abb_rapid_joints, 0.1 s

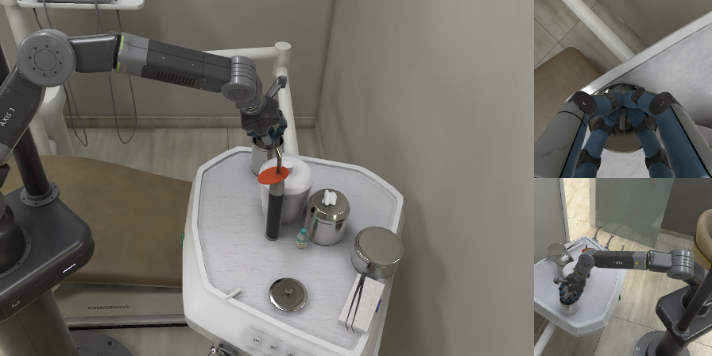R joints 92 -40 140 75 -131 -54 -97, 279 632 107, 0 49 -87, 70 -63 -35, 5, tips 0 -8 146, 9 1 146, 1 13 147, -13 -1 146. Camera 887 -150 909, -44 57 -69, 75 66 5
MoveAbsJ [91.6,-40.0,140.0,74.8,-131.0,-53.6,-96.7], vmax, fine, tool0;
g_MoveTo 5.1;
Set_thumb [0.0,-8.0,146.4];
Set_index [8.8,1.1,146.4];
Set_middle [1.5,13.1,146.9];
Set_ring [-12.5,-1.2,146.4];

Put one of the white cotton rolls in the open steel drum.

g_MoveTo 5.4;
Set_thumb [0.0,-11.5,146.4];
Set_index [10.8,0.1,146.0];
Set_middle [0.5,13.1,145.9];
Set_ring [-13.5,-0.2,145.9];
